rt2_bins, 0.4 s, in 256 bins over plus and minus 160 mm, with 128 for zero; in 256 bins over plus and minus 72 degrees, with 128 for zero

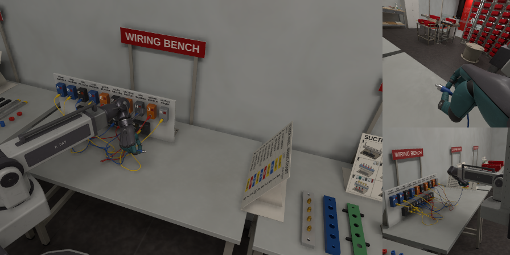R 530 -191 172, 24 -37 -90, -84 -54 0, 0, tips 18 35 104, 19 59 104, 7 33 71, -8 28 64, -17 31 57. Base. Camera -184 -915 1047, 68 44 -58, 57 -82 6

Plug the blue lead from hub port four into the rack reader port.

0 142 179 159 129 129 153 255 128 128 128 128 127 127 128 128 128 128 128 128 128 128 128 128 128 128
